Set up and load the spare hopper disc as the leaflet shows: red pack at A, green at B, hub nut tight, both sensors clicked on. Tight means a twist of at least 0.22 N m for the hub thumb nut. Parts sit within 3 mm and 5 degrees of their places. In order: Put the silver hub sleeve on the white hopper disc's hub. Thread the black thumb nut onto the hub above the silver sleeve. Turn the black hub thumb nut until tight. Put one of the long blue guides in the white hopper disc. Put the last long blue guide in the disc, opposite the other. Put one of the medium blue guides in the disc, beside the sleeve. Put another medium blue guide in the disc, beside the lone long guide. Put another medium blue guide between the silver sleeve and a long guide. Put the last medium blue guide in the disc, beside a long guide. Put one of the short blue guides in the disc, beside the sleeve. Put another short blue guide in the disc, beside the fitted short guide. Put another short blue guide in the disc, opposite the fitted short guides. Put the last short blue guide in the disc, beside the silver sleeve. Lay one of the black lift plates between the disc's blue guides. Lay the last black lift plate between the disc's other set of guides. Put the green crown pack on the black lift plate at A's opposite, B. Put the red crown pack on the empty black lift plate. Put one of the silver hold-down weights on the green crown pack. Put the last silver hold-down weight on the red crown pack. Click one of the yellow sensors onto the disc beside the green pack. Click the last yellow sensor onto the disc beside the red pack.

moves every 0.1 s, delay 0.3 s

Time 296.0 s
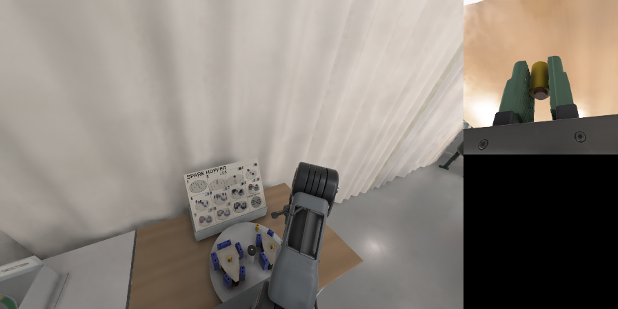C533 R575689371501600500468500595017e552571326

B447500500
B443500500
B444500500
B449500500
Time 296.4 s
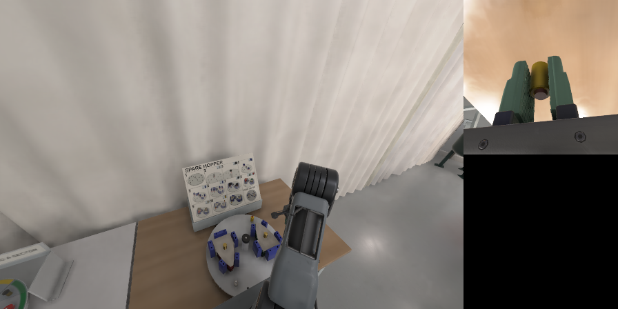C533 R575689371501600500468500595017e551571328

B458500499
R500500501 B470500499
B484500500
R499501502499500500500
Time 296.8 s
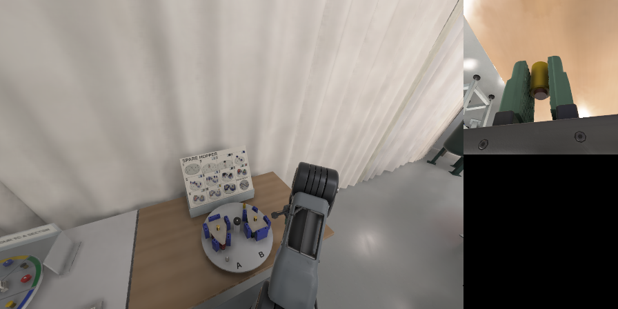C533 R575688371501600500468500595017e551571328

hold
R500500500
hold
hold
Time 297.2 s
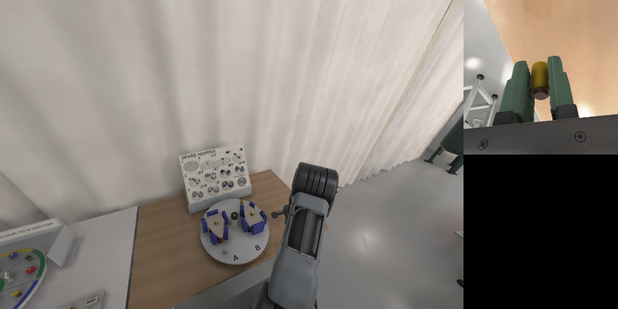C533 R575689371500600500468500595017e553571326

hold
R493493498
R484487495
R471488490500501500500
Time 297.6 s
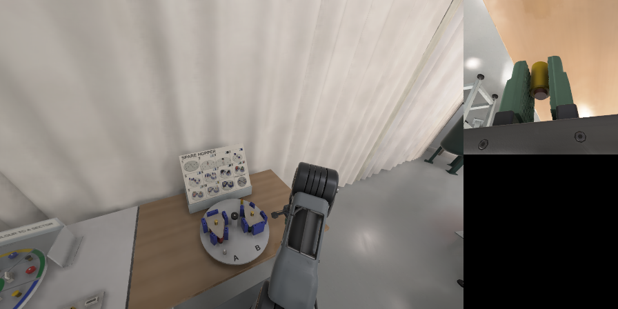C533 R575689371500600500468500595017e552571326

R460492485500502500500
R453496484500502500500
R450499484500502501500
R450500485500502501500
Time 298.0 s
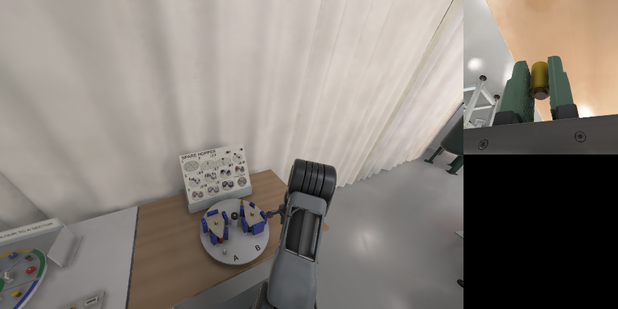C533 R566684368501600500469500595017e548566323

R450500485500502501500
R450500484500502500500
R449500483500502500500
R449499483500502501500
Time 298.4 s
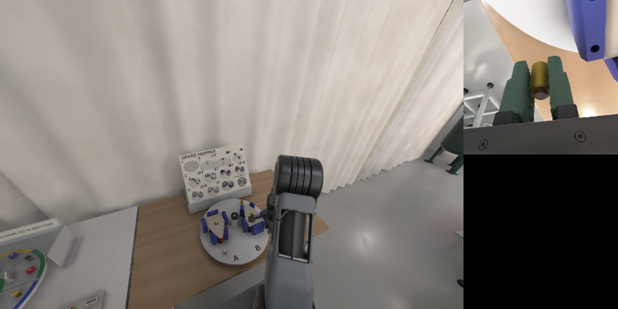C533 R544684361501600500472500596017e537560320

R450499483499503501500
R450500483
R449501483500502501500
R452503485500502501500
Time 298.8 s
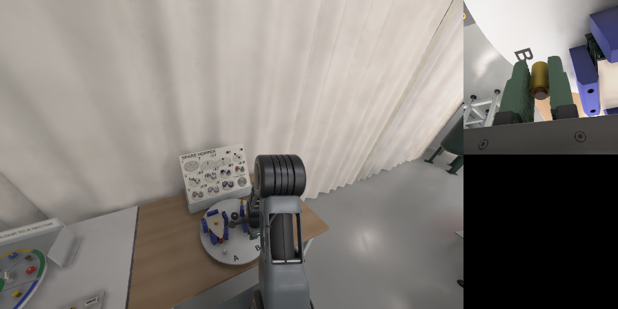C533 R521683354501600501475500597017e525557317

R457505487500502501500
R466509490
R475513493
R486514497500501500500
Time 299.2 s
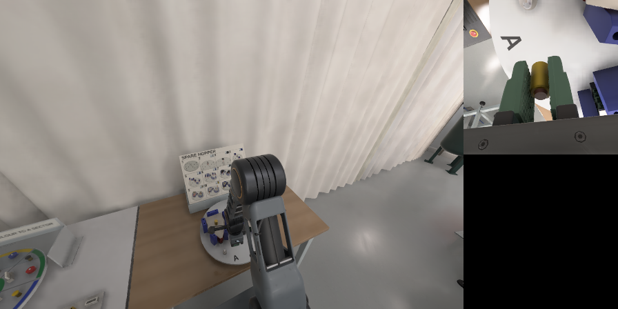C533 R500684347501600500478500598017e512556314

R495513499
R499507500
R499502500
hold
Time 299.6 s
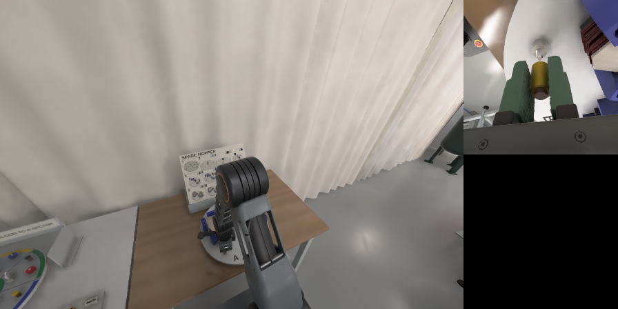C533 R491689344501600500479500598017e504560316

hold
R501500500
R501501500499500501500
R501502499
R501504500
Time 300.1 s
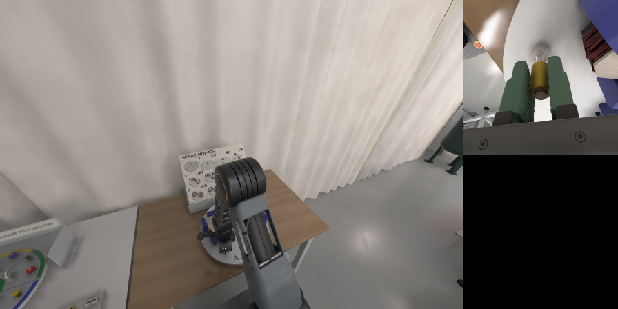C533 R490691344501600500480500598017e503561317

R501505500
R501505500
R501505500
R500506500
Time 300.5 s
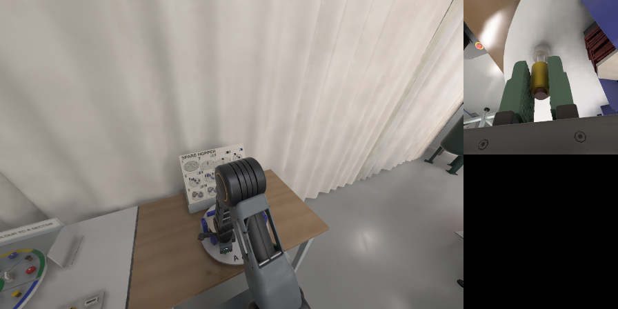C533 R491692344500600500480500598017e503562318

R501506500
R501506500
R501506500
R501506500
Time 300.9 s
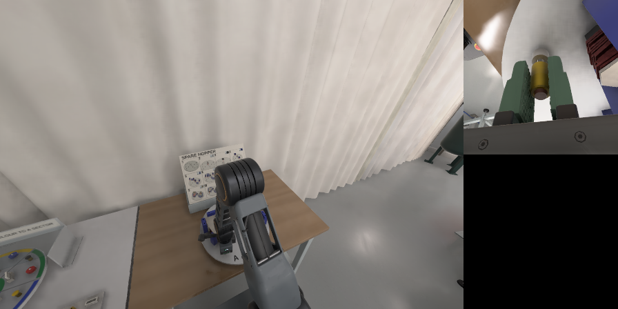C533 R491694344499600500480500598017e503563320

R501505500
R501505500
R501500500
hold
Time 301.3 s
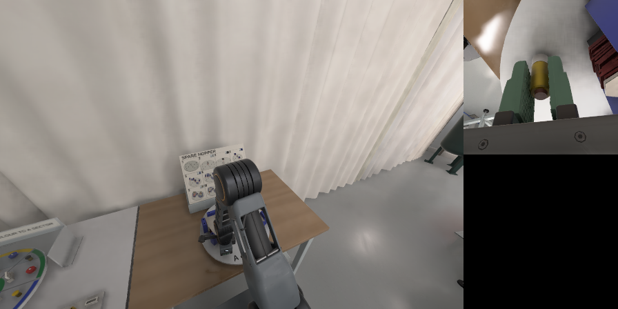C533 R491696344500600500480500598017e502565322

hold
hold
hold
hold
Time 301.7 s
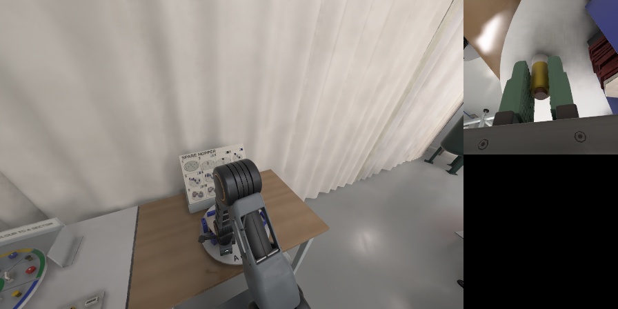C533 R491696344500600500480500598017e502565321

R500500500
hold
hold
hold
R501500500500500500515
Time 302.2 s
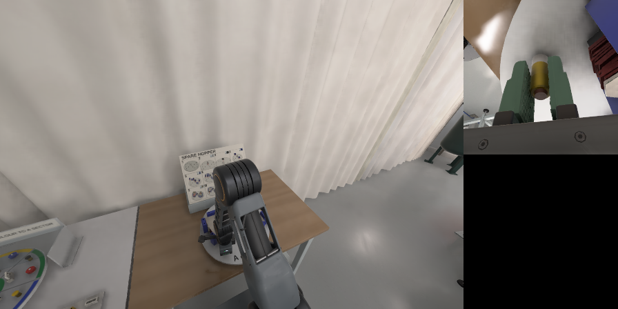C533 R491696344500600500480500598017e502565321

R501500500500500500513
hold
hold
hold
hold
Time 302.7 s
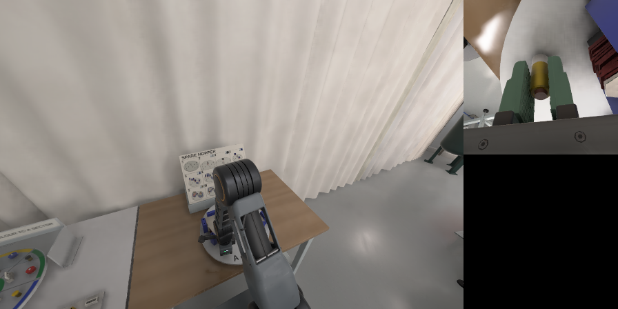C533 R491696344500600500480500598021e502565321

R500498500
R500489500
R500478500
R500465499
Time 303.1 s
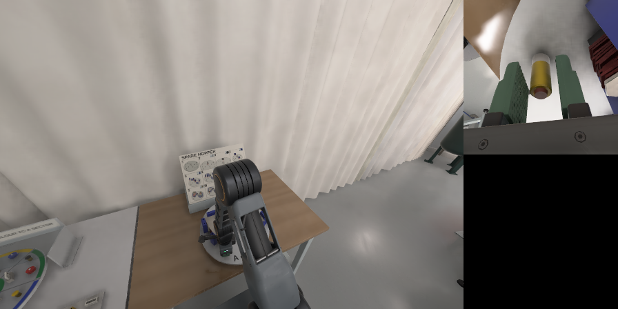C533 R491696344500600500480500598030e502565321

R497455497500500500540
R487454489500500500540
R477459481500500500540
R472466477499500500540
